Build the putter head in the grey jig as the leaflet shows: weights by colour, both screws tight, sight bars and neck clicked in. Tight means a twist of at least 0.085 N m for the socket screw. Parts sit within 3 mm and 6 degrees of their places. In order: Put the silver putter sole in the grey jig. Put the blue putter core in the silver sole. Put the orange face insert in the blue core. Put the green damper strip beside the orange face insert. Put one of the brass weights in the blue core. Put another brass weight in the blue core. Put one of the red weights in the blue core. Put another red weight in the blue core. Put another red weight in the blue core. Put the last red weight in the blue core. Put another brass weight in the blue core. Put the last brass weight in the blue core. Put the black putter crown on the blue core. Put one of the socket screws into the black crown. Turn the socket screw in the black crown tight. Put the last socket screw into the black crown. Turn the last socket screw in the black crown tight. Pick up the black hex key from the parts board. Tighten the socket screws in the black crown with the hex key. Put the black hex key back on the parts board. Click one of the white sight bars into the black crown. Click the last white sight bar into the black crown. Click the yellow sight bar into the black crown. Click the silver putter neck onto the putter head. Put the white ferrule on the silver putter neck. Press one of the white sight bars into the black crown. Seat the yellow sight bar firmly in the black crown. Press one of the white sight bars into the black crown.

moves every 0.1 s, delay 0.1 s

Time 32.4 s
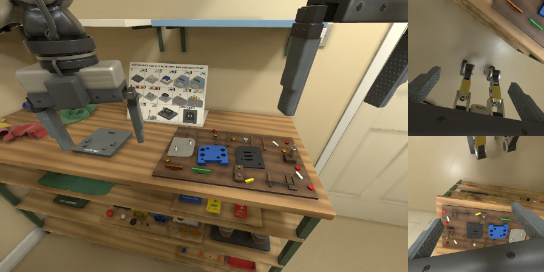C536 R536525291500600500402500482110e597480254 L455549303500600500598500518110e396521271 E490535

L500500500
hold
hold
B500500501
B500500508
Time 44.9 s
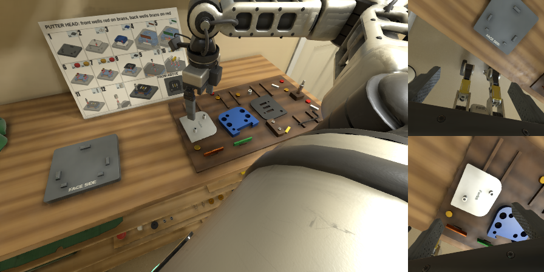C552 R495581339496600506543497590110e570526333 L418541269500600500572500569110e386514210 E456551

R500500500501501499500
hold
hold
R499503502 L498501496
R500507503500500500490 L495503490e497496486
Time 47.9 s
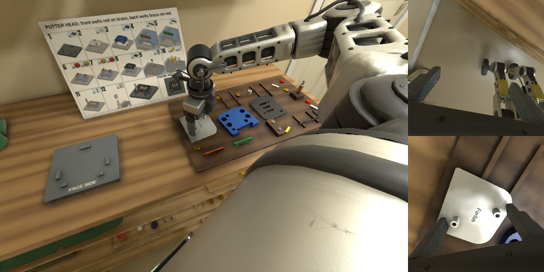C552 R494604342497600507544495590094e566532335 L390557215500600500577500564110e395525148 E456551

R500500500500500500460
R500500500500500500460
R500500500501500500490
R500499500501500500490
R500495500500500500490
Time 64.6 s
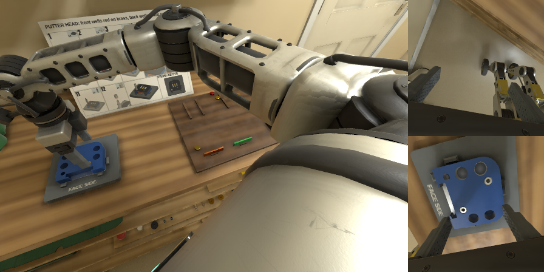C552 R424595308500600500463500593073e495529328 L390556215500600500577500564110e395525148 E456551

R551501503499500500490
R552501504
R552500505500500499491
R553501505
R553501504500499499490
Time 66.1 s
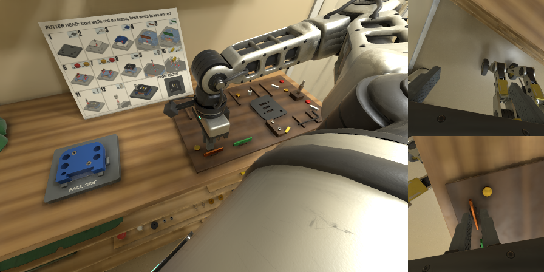C552 R504597314499600500462500592016e574530331 L390557215500600500577500564110e395526147 E456551

R503506500
R500502500
hold
hold
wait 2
R500505499
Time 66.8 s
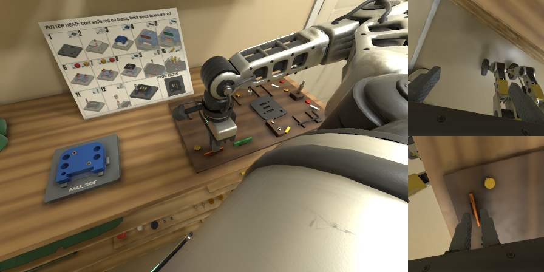C552 R505599315500600500462500592016e574531330 L390557215500600500577500564110e395526147 E456551

R500510499
R500512499
R500511500
R500507500
hold
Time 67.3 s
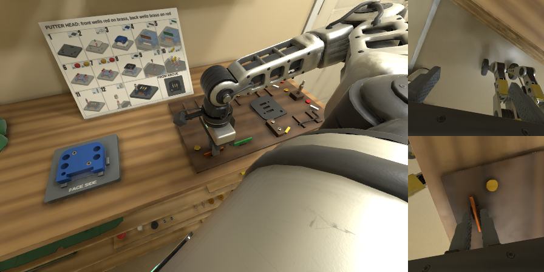C552 R505604314500600500462500592016e573532331 L390557215500600500577500564110e395526147 E456551

hold
R500499499500500500484
hold
R500500500
hold
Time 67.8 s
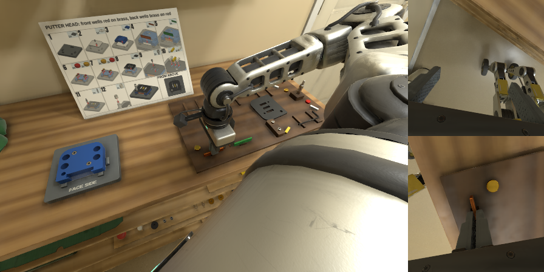C552 R505604314500600500462500592003e573532331 L390557215500600500577500564110e395526147 E456551

hold
R500497500
R500494500
R500493500
R499493500
R500496500
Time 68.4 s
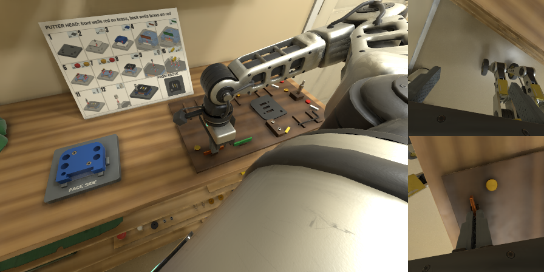C552 R505602314500600500462500592003e573532331 L390557215500600500577500564110e395526147 E456551

hold
hold
hold
R499495500
R497488500
R489481498
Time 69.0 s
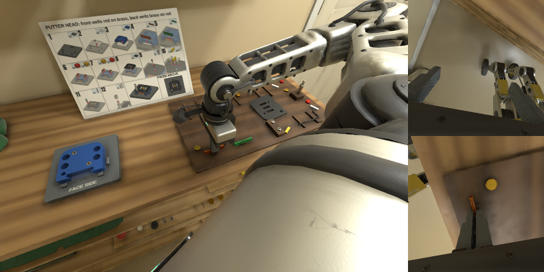C552 R505601314500600500462500592003e574531331 L390557215500600500577500564110e395525147 E456551

R479478496
R466485493e460490518
R455494490e443492520
R449499489e438495517
R449500489e441497511
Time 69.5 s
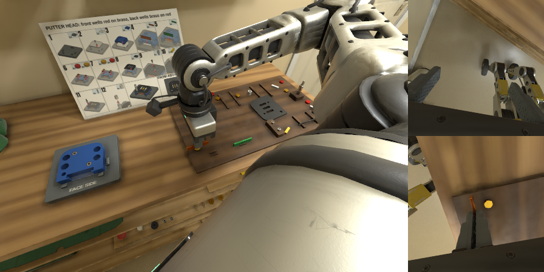C552 R488592310501600500462500592003e550527339 L390556215500600500577500564110e395525148 E456551

R450500488e443498505 L500499500
R449501488500501501500e444499500
R449500488
R450499488
R450500488
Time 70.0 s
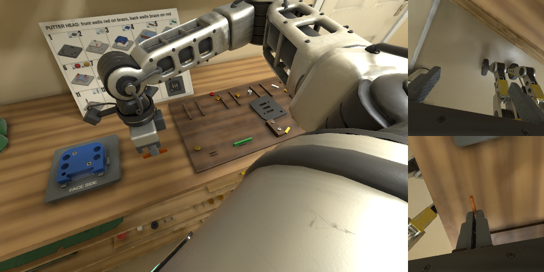C552 R460593304501600500463500593003e519527339 L390557215500600500577500564110e395526147 E456551

R449500489
R449500490
R449499491
R450500491
R452502491
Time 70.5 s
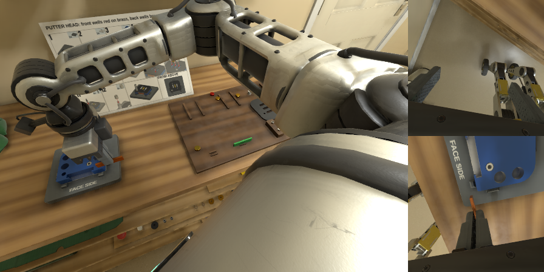C552 R432593298501600500463501593003e494529327 L390557215500600500577500564110e395526147 E456551

R461504492
R472507494500501501500
R485510498
R495511501
hold
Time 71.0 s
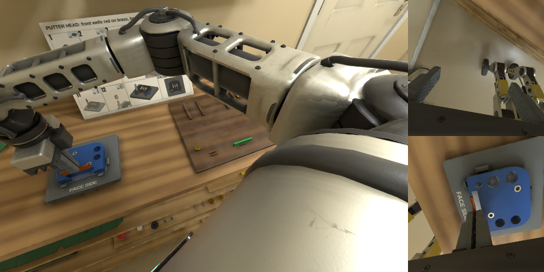C552 R417596294500600500464500593003e484532319 L390557215500600500577500564110e395526147 E456551

R501502501
hold
hold
hold
R499502500
R499505500
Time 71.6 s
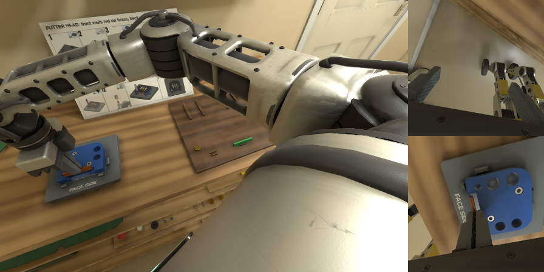C552 R417597294500600500464500593003e484532319 L390557215500600500577500564110e395526147 E456551

R499506500
R500504500
R500502500
hold
hold
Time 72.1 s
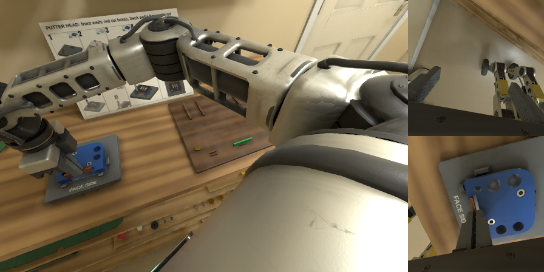C552 R416600295500600500464500593003e484534319 L390557215500600500577500564110e395526147 E456551

hold
R500503500
R500505500
R500504500
R500502500500500500514
R500501500500500500506
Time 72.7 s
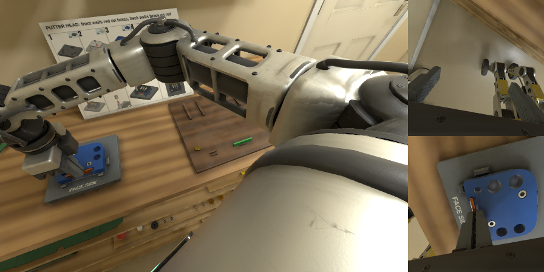C552 R416601295500600500464500593017e484535318 L390557215500600500577500564110e395526147 E456551

hold
hold
hold
hold
R500494500
R502489500
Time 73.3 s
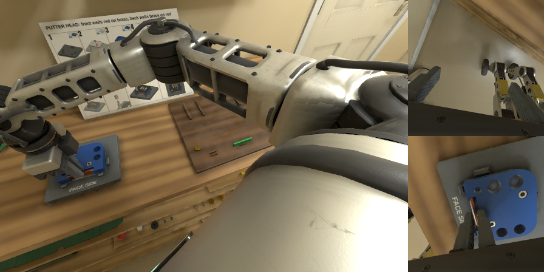C552 R416600295500600500464500593008e484534319 L390557215500600500577500564110e395526147 E456551

R513488503
R526489507
R538493511
R546497513500499500505
R550500513e541493525 Le501500500
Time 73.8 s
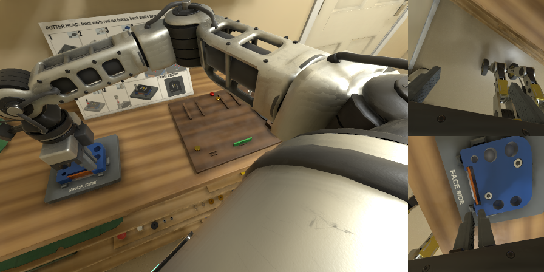C552 R432596299499600500463500593013e497531329 L390557215500600500577500564110e395526147 E456551

R550501512
R550501512
R550500513
R550501513
R549501513
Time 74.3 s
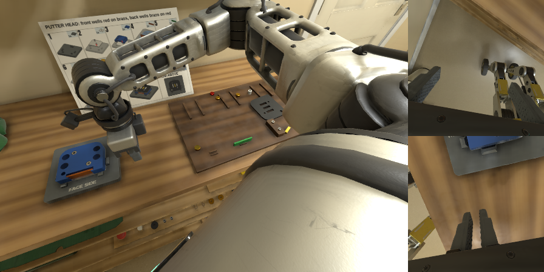C552 R459595306499600500463500593013e522528339 L390557215500600500577500564110e395525147 E456551

R549501513
R549500513
R549500513
R549500512500500499504
R549500512
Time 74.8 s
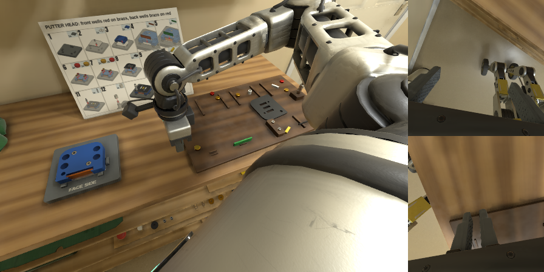C552 R483595312499600500463500593016e546528340 L390557215500600500577500564110e395525147 E456551

R549500513500499499500
R549500513
R549501512
R549501513
R548500513500500499503
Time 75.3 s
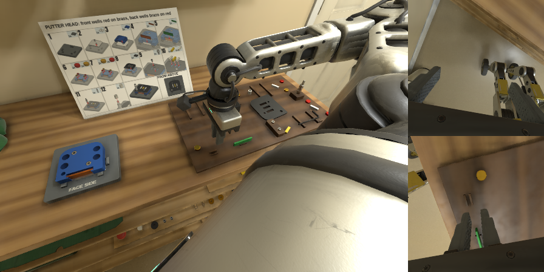C552 R510596319499600500462500592017e578530328 L390557215500600500577500564110e395525147 E456551

R543502511
R534505508500500500496e529504465
R520508505e514505479
R508510503
R502507502
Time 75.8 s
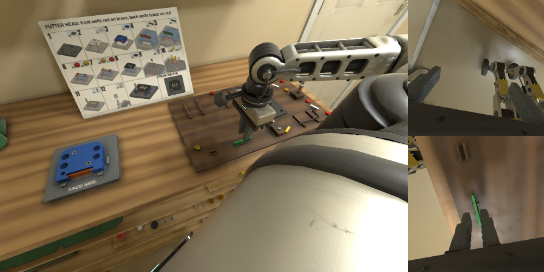C552 R528599324499600500462500592016e598532309 L390556215500600500577500564110e395525147 E456551

hold
hold
R501505500
R501510500
R501511500
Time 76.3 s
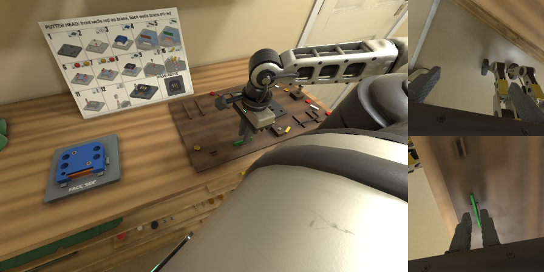C552 R528601324500600500462500592016e598532309 L390556215500600500577500564110e395525147 E456551

R500510500
hold
R500502500
hold
R500500500500500500484
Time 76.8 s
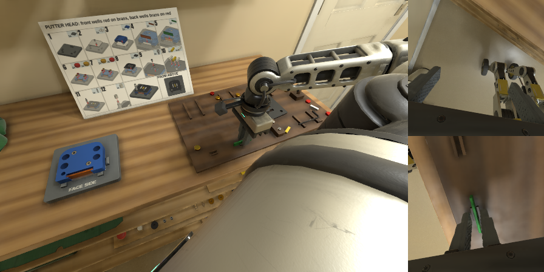C552 R528604324500600500462500592016e597532310 L390556215500600500577500564110e395525147 E456551

hold
hold
hold
R500498500
R500495500
R500494500
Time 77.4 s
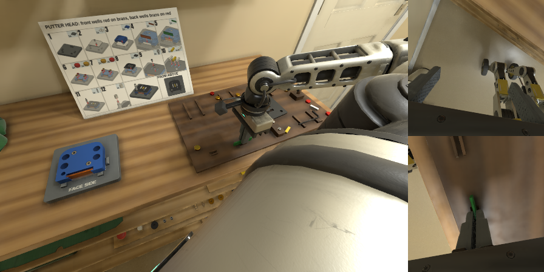C552 R528603324500600500462500592003e597532309 L390556215500600500577500564110e395525147 E456551

R500494500
R500495500
hold
hold
hold
R499495500
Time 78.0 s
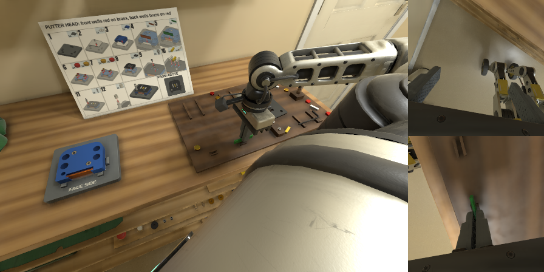C552 R528601324500600500462500592003e598532309 L390556215500600500577500564110e395525147 E456551

R497488499
R489481497
R478478495
R465485492
R455494489
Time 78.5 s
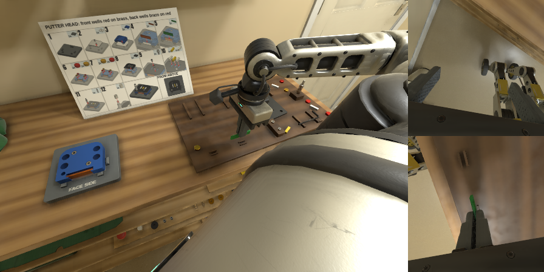C552 R521593322500600500462500592003e591531317 L390556215500600500577500564110e395525147 E456551

R449499488
R448500488e442492539
R449499487e440491532
R449499487e438492525
R449500488
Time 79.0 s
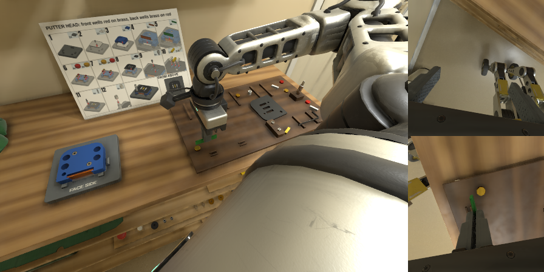C552 R497593316500600500462500592003e566528335 L390557215500600500577500564110e395525147 E456551

R448500488
R448500487
R449500487500501500500
R449499487
R448499487e446497492
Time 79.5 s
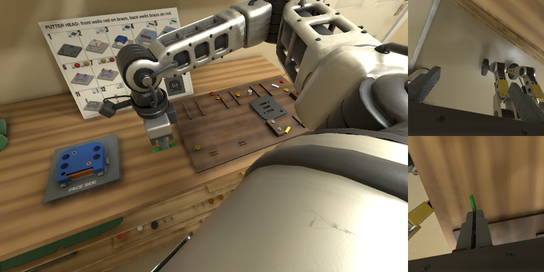C552 R466592308501600500463501593003e526527340 L390557215500600500577500564110e395525147 E456551

R448500487
R449500488
R449500487
R449500487
R449500488
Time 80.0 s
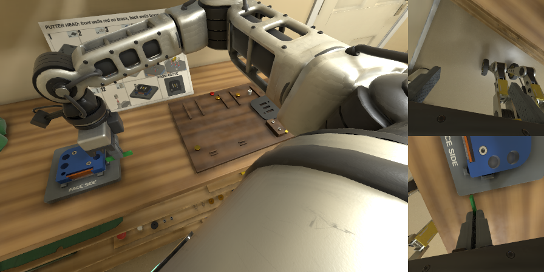C552 R438592301501600499463501593003e499527330 L390557215500600500577500564110e395525147 E456551

R451500489
R460504491
R471507494
R485510498
R495510501
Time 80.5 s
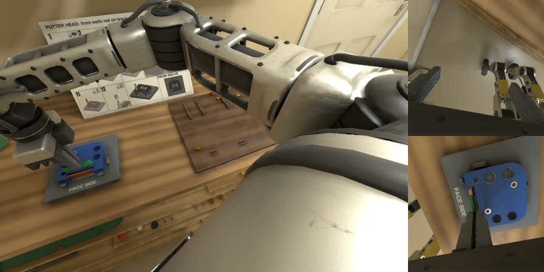C552 R416594295501600499463501593003e484530319 L390557215500600500577500564110e395525147 E456551

R500507502
hold
hold
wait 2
R500502500500501500500
R500504500
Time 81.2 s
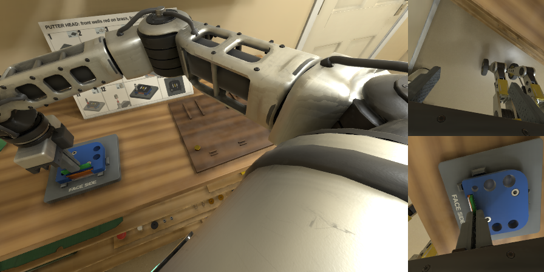C552 R416597296500600500463500593003e484531319 L390557215500600500577500564110e395525147 E456551

R500505500500501500500
R500505500
hold
R500503500
hold
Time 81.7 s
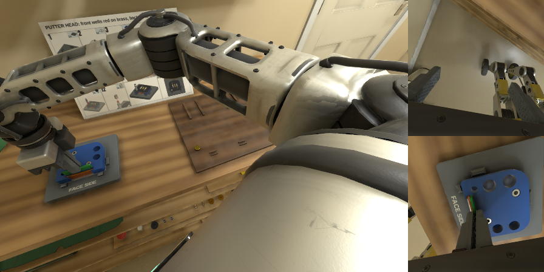C552 R416598296500600500464500593003e484532319 L390557215500600500577500564110e395525147 E456551

hold
R500502499
R501500498
R501500496
R501500496
R501500497
R501499499
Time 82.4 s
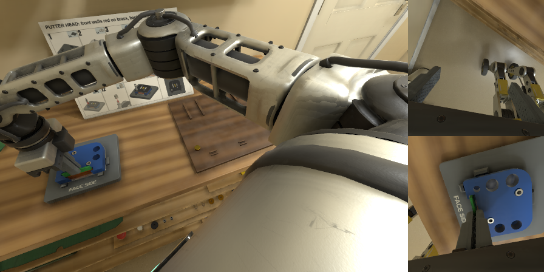C552 R416598294500600500464500593003e483532318 L390557215500600500577500564110e395525147 E456551

R501497500
R500495501
R499496503
R498498505
hold
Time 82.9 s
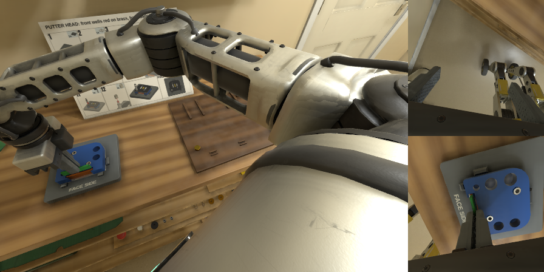C552 R416596295500600500464500593003e484531319 L390557215500600500577500564110e395525147 E456551

hold
hold
R499502499
R499504499
R499506499
R499506500
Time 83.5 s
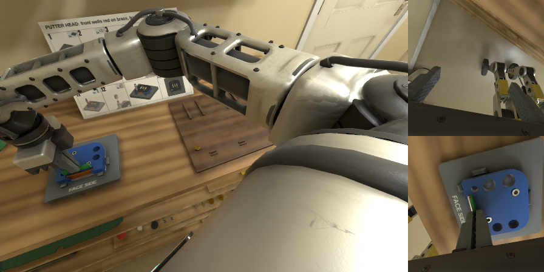C552 R416597295500600500464500593003e483532318 L390557215500600500577500564110e395525147 E456551

hold
R500503500
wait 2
R500501500
R500498500
R500496500
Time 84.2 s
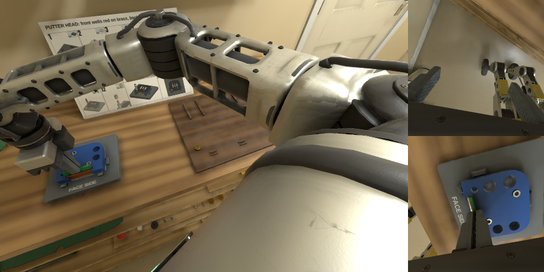C552 R416598295500600500464500593003e483532318 L390557215500600500577500564110e395525147 E456551

R500495500
hold
R500498500
hold
R500500500
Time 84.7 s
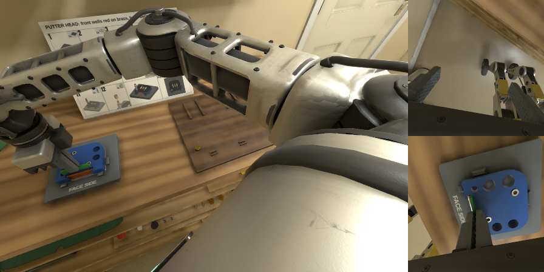C552 R416596295500600500464500593003e483531318 L390557215500600500577500564110e395525147 E456551

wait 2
R500502500500499500500
R501505500
R500506500
R500505500
R500503500
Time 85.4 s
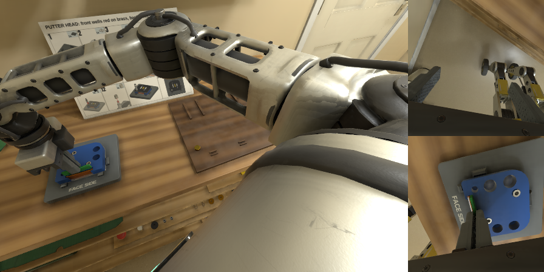C552 R416598295500600500463500593003e483532318 L390557215500600500577500564110e395525147 E456551

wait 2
R500502499
R501500497
R501500496
R501500496
R501500497
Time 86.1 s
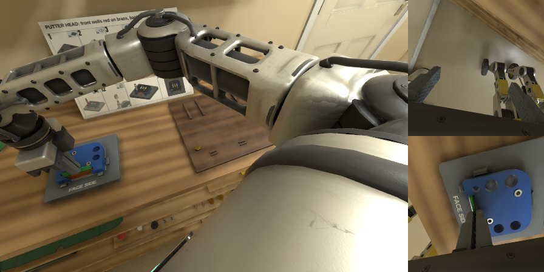C552 R416598295500600500464500593003e483532318 L390557215500600500577500564110e395525147 E456551

hold
R500497500
R500495501
R499496503
R499498504
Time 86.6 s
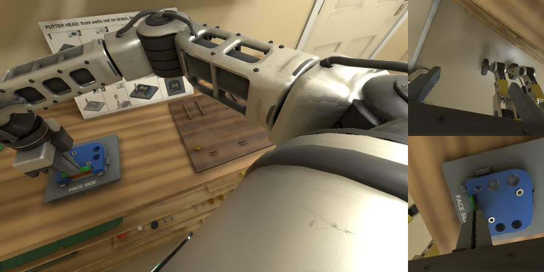C552 R416597294500600500463500593003e483531318 L390557215500600500577500564110e395525147 E456551

R499499503
hold
hold
hold
R499502501
R499505501
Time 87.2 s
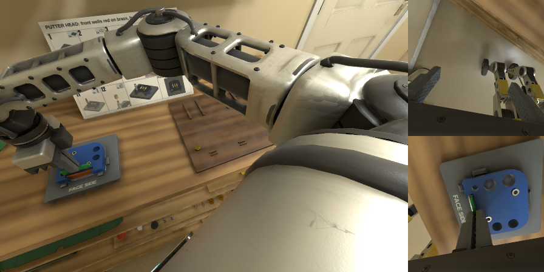C552 R416596295500600500463500593003e483531318 L390557215500600500577500564110e395525147 E456551

R500506500
R500505499
R500503499
hold
hold
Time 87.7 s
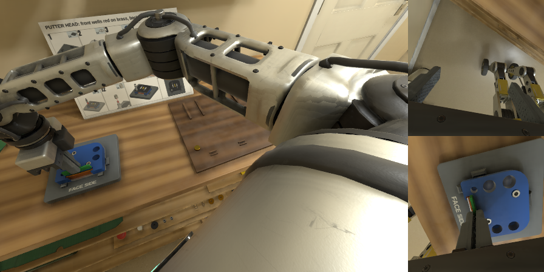C552 R415598296500600500463500593003e483532318 L390557215500600500577500564110e395525147 E456551

R500501500
R500498500
R500496500
R500495499
R500496499
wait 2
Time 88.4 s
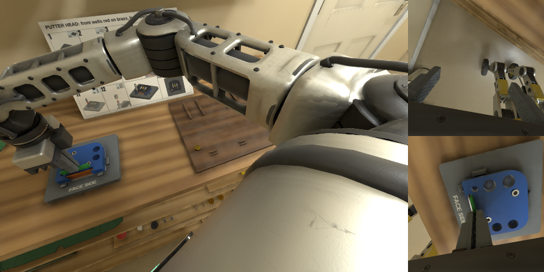C552 R416596295500600500463500593003e483531318 L390557215500600500577500564110e395525147 E456551

hold
R501503501500501500500
R502504501500502500500
R502503500
hold
hold
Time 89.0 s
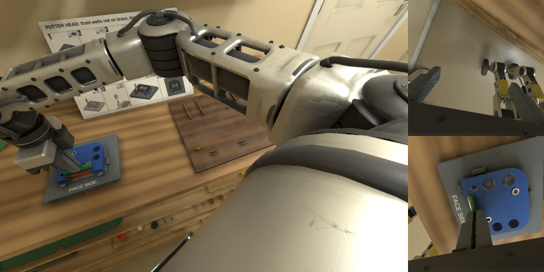C552 R416597295500600500465500594003e484532319 L390557215500600500577500564110e395525147 E456551

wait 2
R500502500
R501504500
R501504500
R500504500
hold
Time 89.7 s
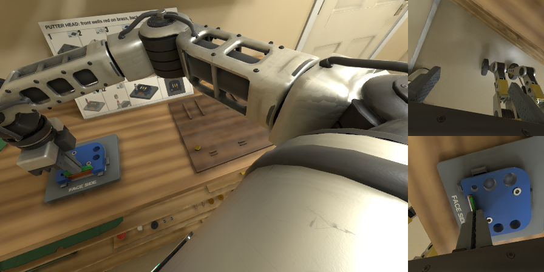C552 R416598295500600500465500594003e484532319 L390557215500600500577500564110e395525147 E456551

hold
hold
R501503500
R502503500
R502503500
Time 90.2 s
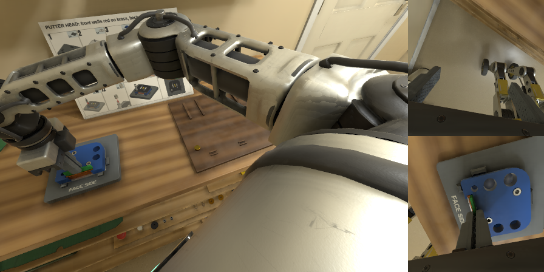C552 R416598295500600500465500594003e484532319 L390557215500600500577500564110e395525147 E456551

hold
R500503499
R498503499
hold
hold
